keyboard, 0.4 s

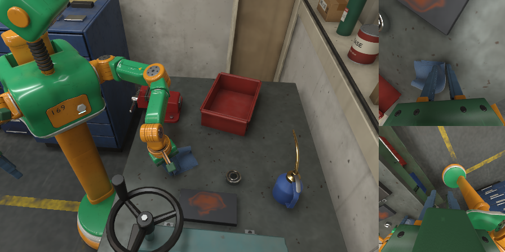R -474 585 406, 9 99 11, -76 0 65, 30. L -56 752 523, 22 97 14, -83 26 -50, 22. Camera 771, 0 72 70, 100 0 0

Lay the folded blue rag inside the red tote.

R> d1 w1 L> a2 f1 s1 j1 x8
